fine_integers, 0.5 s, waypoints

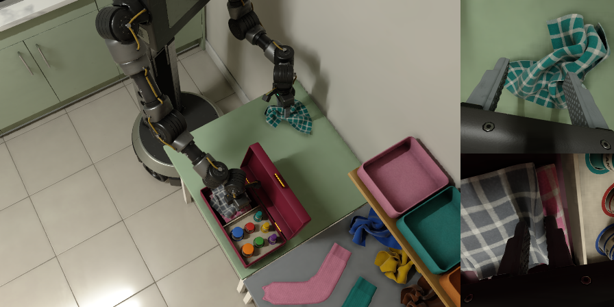R 609 -332 43, 13 -6 -99, 92 -38 14, 18. L 528 97 122, 20 -7 -98, -83 52 -21, 60. Base. Camera 857 -807 1753, -22 34 -91, 80 60 3
60943,-33204,4296,25093,16822,1148,1809,52799,9711,12238,-14526,26096,-2355,5958,0,0,0

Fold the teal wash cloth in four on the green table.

61553,-33453,4956,24932,16713,1360,2409,52820,9715,12223,-14527,26097,-2356,5958,0,-2,4
